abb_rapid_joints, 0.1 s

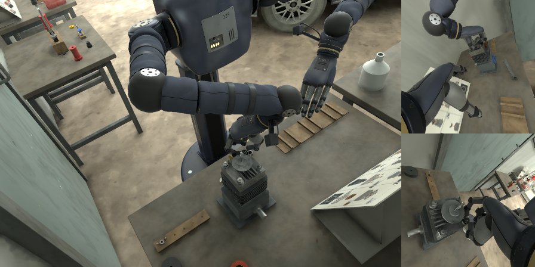R joints 102 24 -112 93 115 -107 -157, 451 -166 206, 1 0 -100, -74 -67 0, 1, tips 9 36 104, 28 58 108, 7 45 70, -10 41 62, -22 41 56. L joints 85 57 -87 126 84 -44 9, 440 76 248, 4 -19 -98, -47 87 -18, 96, tips 15 14 122, 21 -109 123, 4 -109 124, -13 -109 121, -28 -107 100. Torso joints 691. Base. Camera 896 -456 894, -63 25 -74, 52 84 -16
T_ROB_R: MoveAbsJ [102.5,24.4,-112.4,92.9,114.6,-106.8,-157.5], vmax, fine, tool0;
T_ROB_R: g_MoveTo 1.1;
T_ROB_R: Set_thumb [9.3,35.6,103.9];
T_ROB_R: Set_index [28.3,58.4,108.4];
T_ROB_R: Set_middle [6.7,45.0,69.5];
T_ROB_R: Set_ring [-10.1,40.8,62.3];
T_ROB_R: Set_little [-22.1,40.8,55.9];
T_ROB_L: MoveAbsJ [85.1,56.9,-86.7,125.7,83.6,-43.5,9.4], vmax, fine, tool0;
T_ROB_L: g_MoveTo 96.0;
T_ROB_L: Set_thumb [15.3,14.4,121.7];
T_ROB_L: Set_index [21.3,-108.5,123.1];
T_ROB_L: Set_middle [3.7,-108.9,123.9];
T_ROB_L: Set_ring [-12.8,-109.4,120.8];
T_ROB_L: Set_little [-27.9,-106.8,100.0];
Set_torso [691.1];
Set_base [0.0,0.0,0.0];

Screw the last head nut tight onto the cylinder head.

T_ROB_R: MoveAbsJ [102.3,24.3,-112.5,93.0,114.6,-106.7,-157.4], vmax, fine, tool0;
T_ROB_R: g_MoveTo 0.0;
T_ROB_R: Set_thumb [11.7,40.3,104.4];
T_ROB_R: Set_index [24.1,50.9,105.8];
T_ROB_R: Set_middle [6.7,44.9,68.6];
T_ROB_R: Set_ring [-10.2,41.0,61.9];
T_ROB_R: Set_little [-21.8,40.8,55.9];
T_ROB_L: Set_thumb [15.4,14.5,121.7];
T_ROB_L: Set_index [21.4,-108.5,123.2];
T_ROB_L: Set_ring [-12.8,-109.6,120.7];
T_ROB_L: Set_little [-28.1,-107.2,99.4];
